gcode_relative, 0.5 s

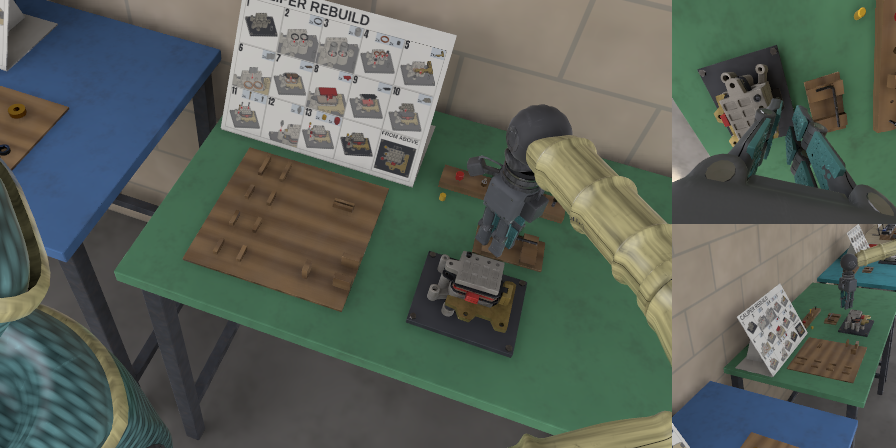R 728 -341 122, 0 -1 -100, 92 -40 0, 17. Base. Camera -6 -359 971, 57 24 -78, 46 -88 7

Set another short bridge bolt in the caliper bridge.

G91 G1 X123.9 Y-56.2 Z-26.3 A0.2 B-0.3 C1.0 S17.5
